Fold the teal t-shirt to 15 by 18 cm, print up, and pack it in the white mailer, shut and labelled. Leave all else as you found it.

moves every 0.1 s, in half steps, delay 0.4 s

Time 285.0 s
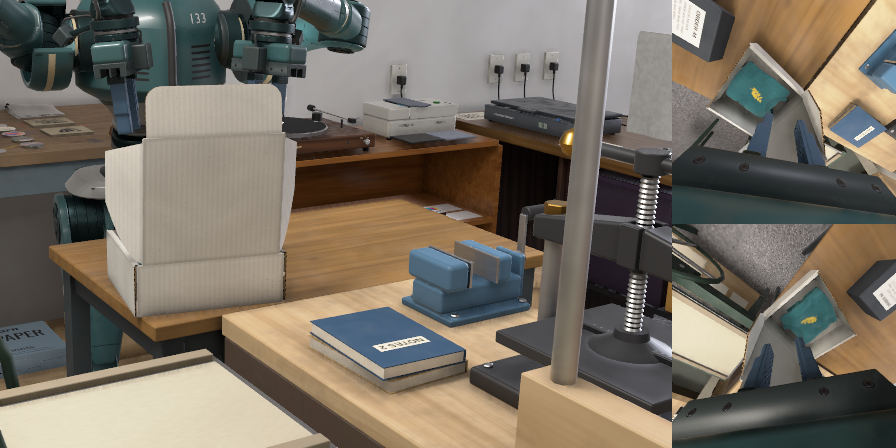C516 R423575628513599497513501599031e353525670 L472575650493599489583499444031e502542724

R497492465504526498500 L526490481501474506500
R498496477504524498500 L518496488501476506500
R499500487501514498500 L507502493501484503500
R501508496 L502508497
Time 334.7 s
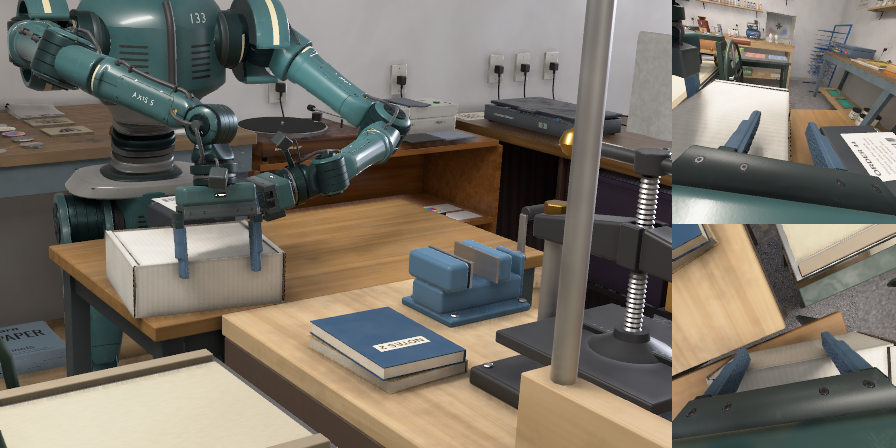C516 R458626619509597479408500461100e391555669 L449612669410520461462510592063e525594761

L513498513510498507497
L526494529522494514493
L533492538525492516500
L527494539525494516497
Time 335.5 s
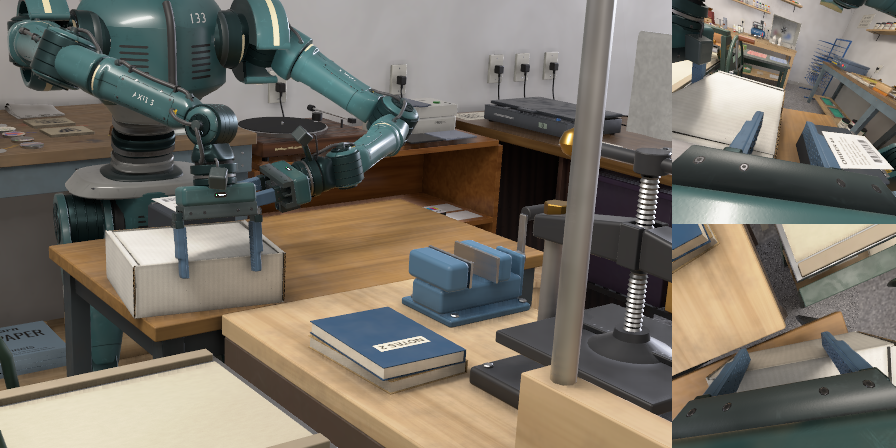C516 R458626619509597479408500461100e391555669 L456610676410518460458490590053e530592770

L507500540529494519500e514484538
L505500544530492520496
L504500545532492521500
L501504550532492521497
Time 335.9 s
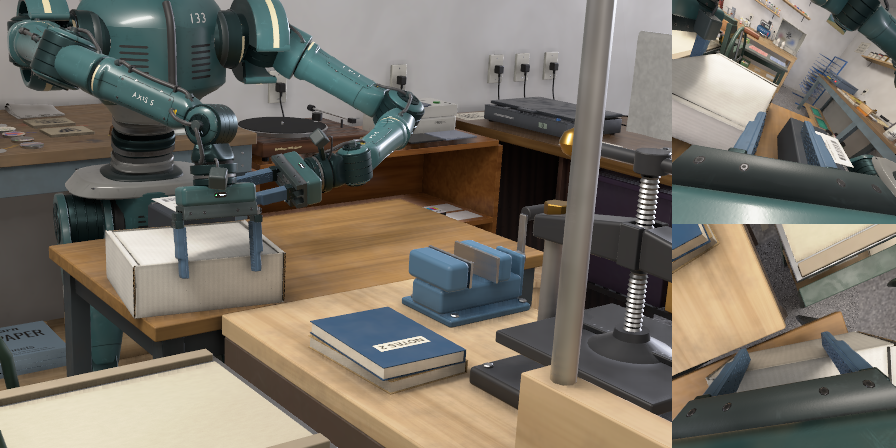C516 R458626619509597479408500461100e391555669 L460609685410515459456467584047e533590779

L498504551532492521500
L494506553532492521497
L491506554532492521500
L490506553532492521497
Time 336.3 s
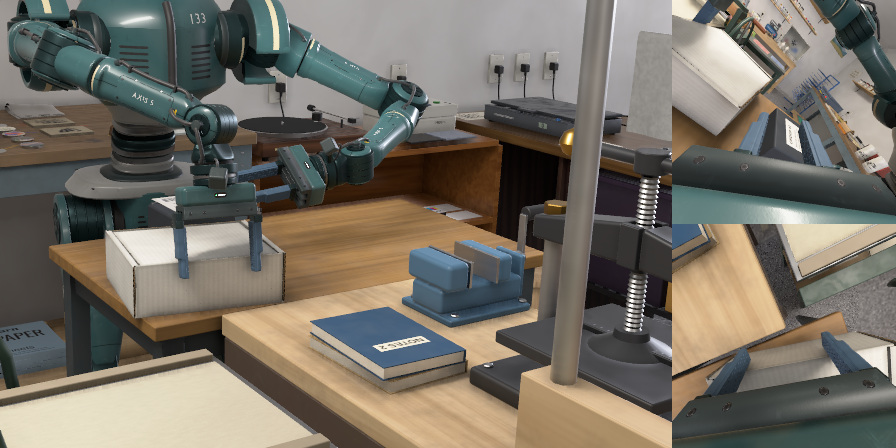C516 R458626619509597479408500461100e391555669 L461610695411511456458443571040e535587788

L486506551532492521500
L484508547530492520500
L479508546530494520500
L476506544529494519497
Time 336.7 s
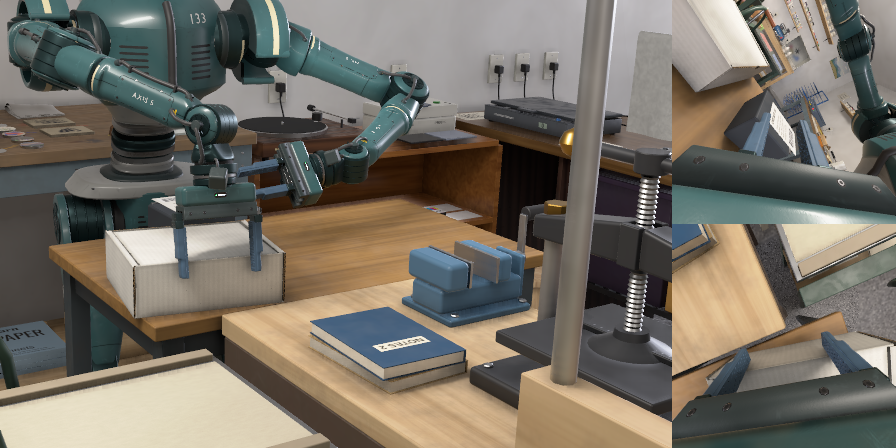C516 R458626619509597479408500461100e391555669 L459611706412509453465422551034e536583798

L474508543527494517500
L473508545529494519500
L472508544529492519500
L470510543529492519497
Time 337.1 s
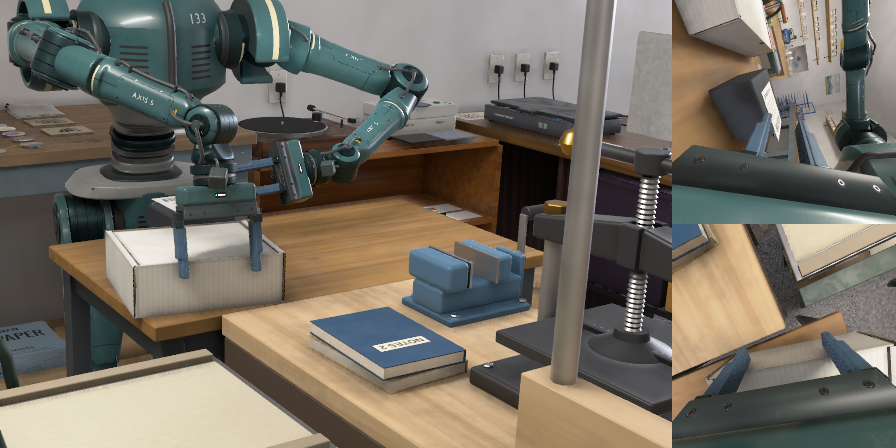C516 R458626619509597479408500461100e391555669 L455613716414507450475408530031e536581805

L468510541527494517500
L468510539525494516500
L479506525515496510500
L492502509
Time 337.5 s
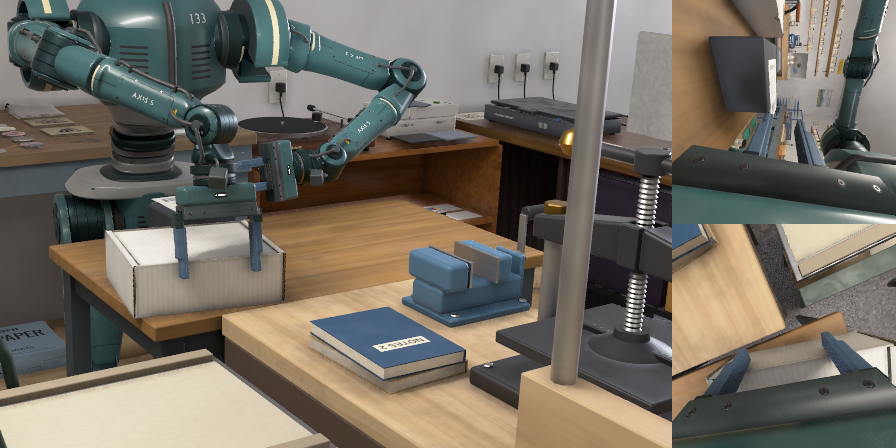C516 R458626619509597479408500461100e391555669 L450615726416507447487401509028e535579811

hold
L500500500500500500500
hold
hold
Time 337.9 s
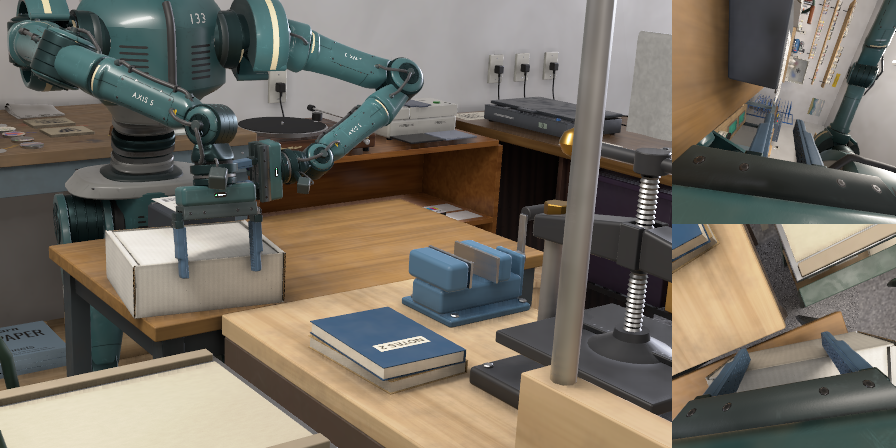C516 R458626619509597479408500461100e391555669 L445617731417507445494400496028e534579813

L494508491
L488516482499500502500
L483518479
L483516482499500502497
L482514484
L482510484
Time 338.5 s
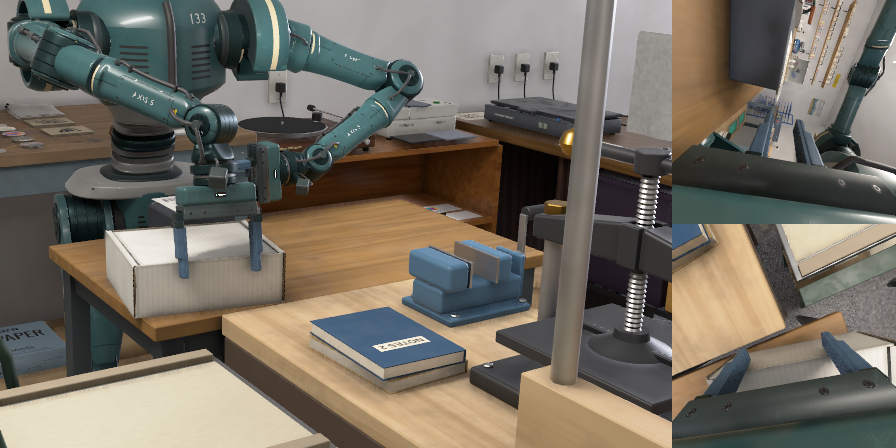C516 R458626619509597479408500461100e391555669 L444618729417506445495400497028e534582812

L480504482
L480502482
L480502482499500502500
L479502484
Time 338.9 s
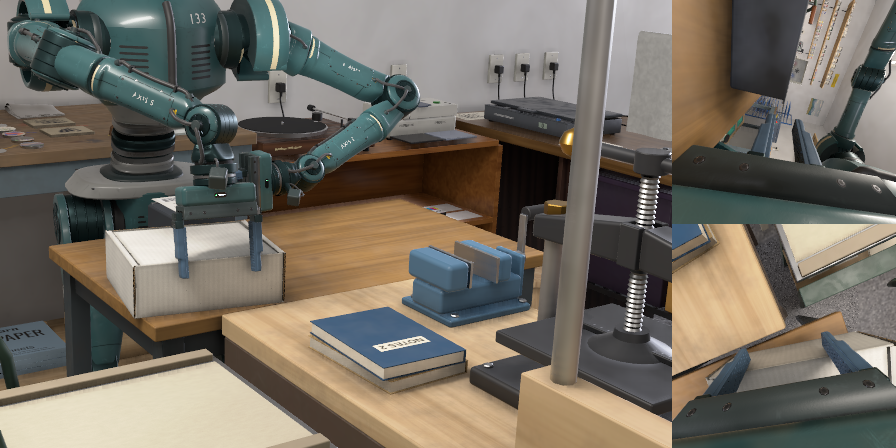C516 R458626619509597479408500461100e391555669 L440621726417505445496400497025e532589808

L479502484
L479502484
L478502486
L480500487
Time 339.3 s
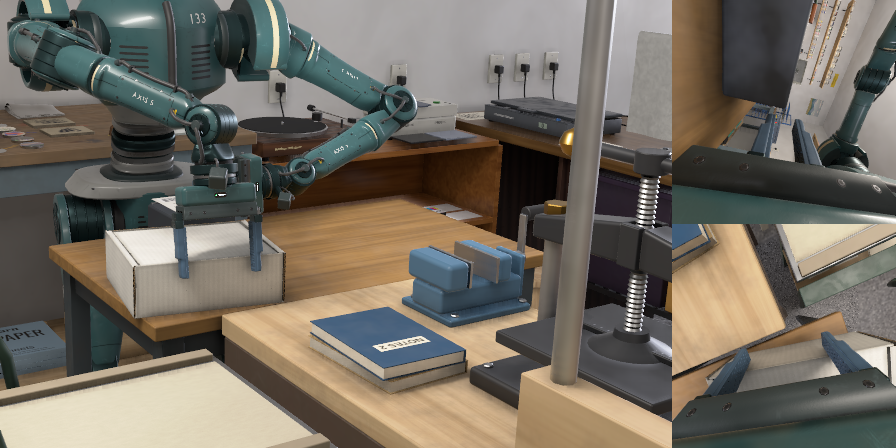C516 R458626619509597479408500461100e391555669 L435622722416504445496400498025e530594804

L487500491
hold
L500500500
hold
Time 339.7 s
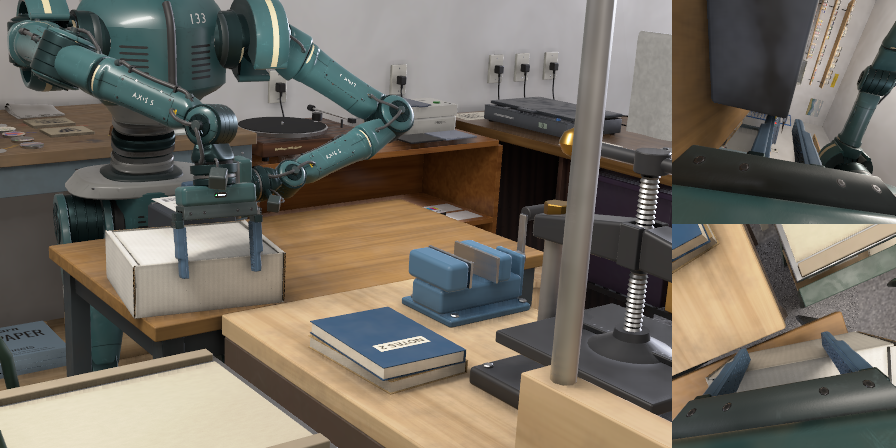C516 R458626619509597479408500461100e391555669 L431622719416505445496400497025e529598800

L500500500500500500492
hold
L500500500500500500492
L500500500500500500493
L500500500500500500495
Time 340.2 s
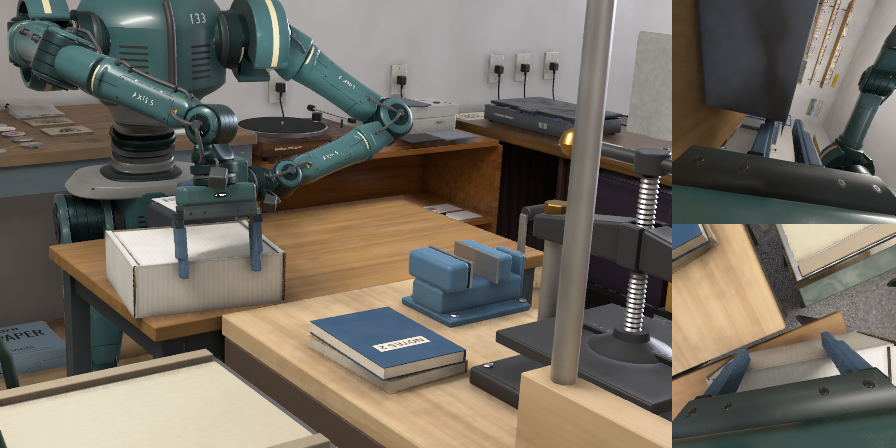C516 R458626619509597479408500461100e391555669 L430622718416505445496400497022e528599799

L500500500500500500496
hold
L500500500500500500497
hold
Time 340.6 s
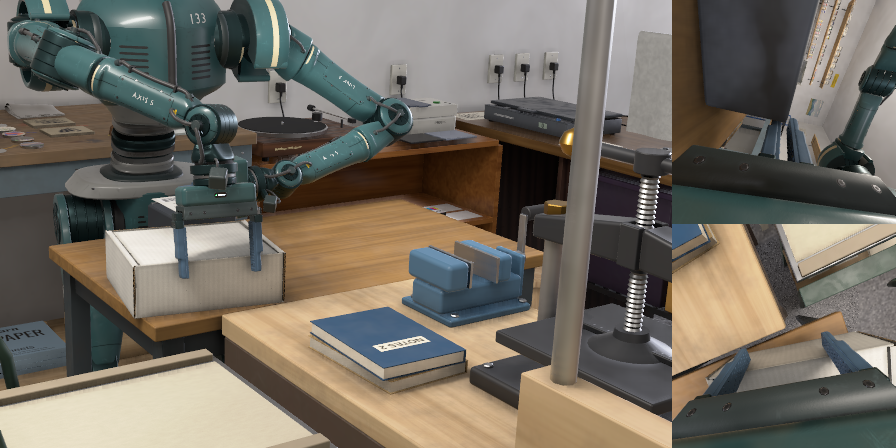C516 R458626619509597479408500461100e391555669 L430622718416505445496400497007e528599799

hold
hold
hold
L500496500503500502500
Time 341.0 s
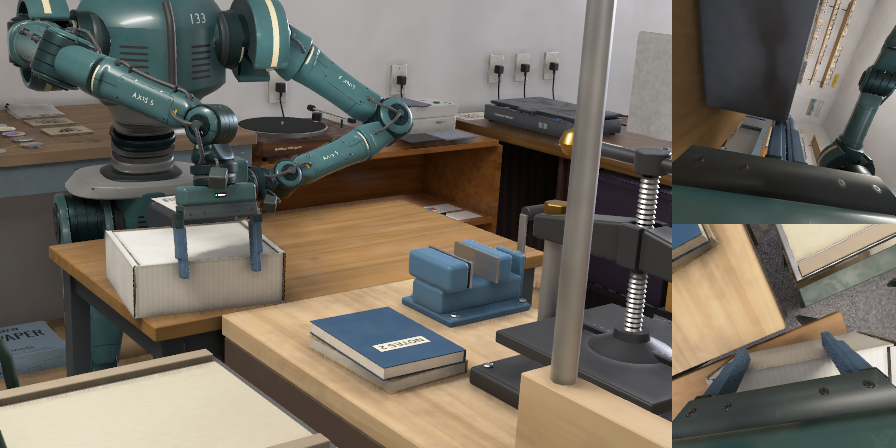C516 R458626619509597479408500461100e391555669 L430622718416505445496400497000e528599799

L500494500505500503500
L500492500507500504500
L501490498508500505500
L501488498510500507500
L502488497512500508500
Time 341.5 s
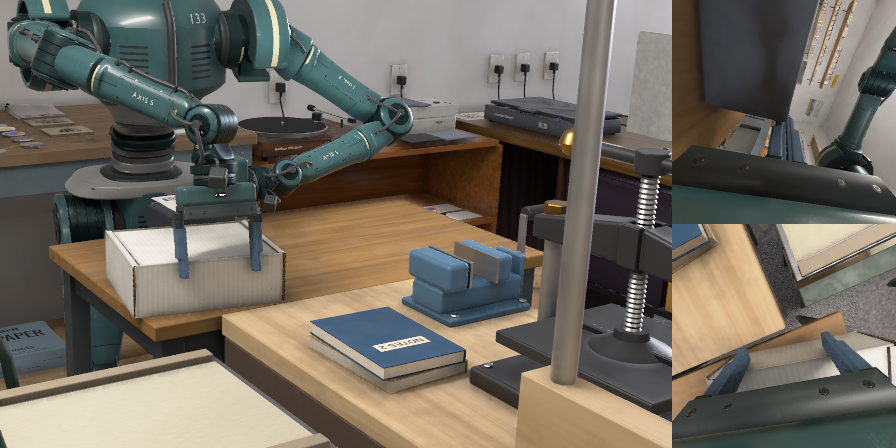C516 R458626619509597479408500461100e391555669 L430621718416505445497400495000e529598799

L502486497513500509500
L502486497513500509500
L502484497513500509500
L503486495513500509500
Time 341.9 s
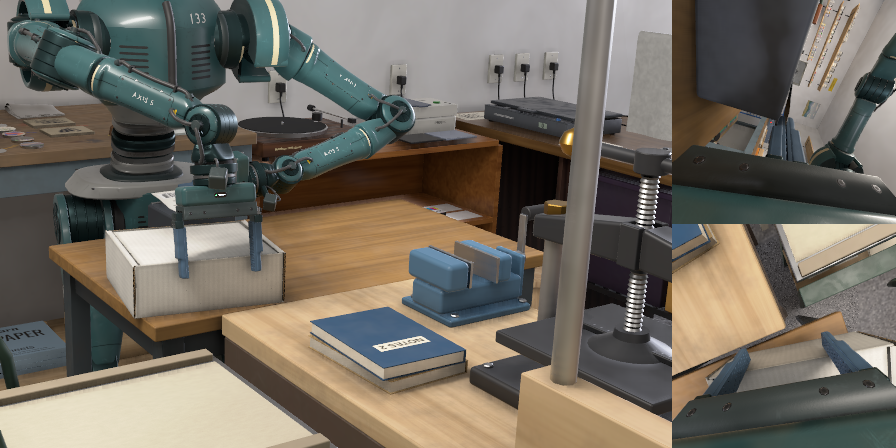C516 R458626619509597479408500461100e391555669 L430619718416505446502401488000e530597798

L503488495512500508500
L502490497508500505500
hold
hold
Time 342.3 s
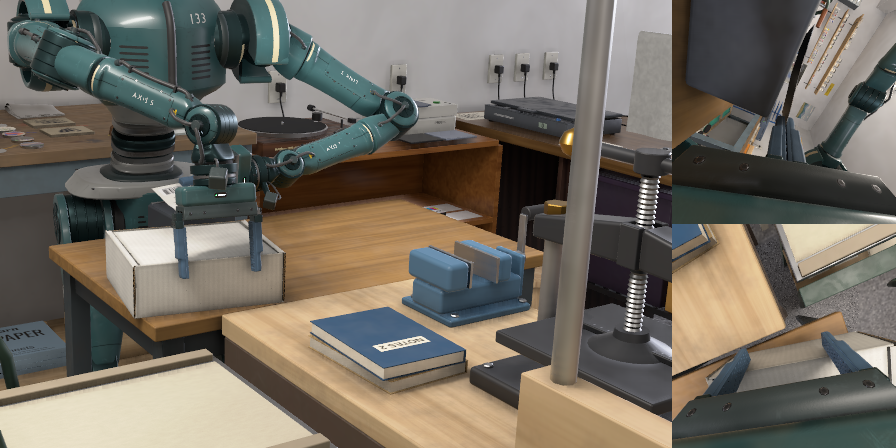C516 R458626619509597479408500461100e391555669 L431616717416505446508403478000e532594796

hold
R502494497500500500497 L499484497498500499500
R503486492500500500495 L499470494495502497500
R503482492 L501466491494502494500
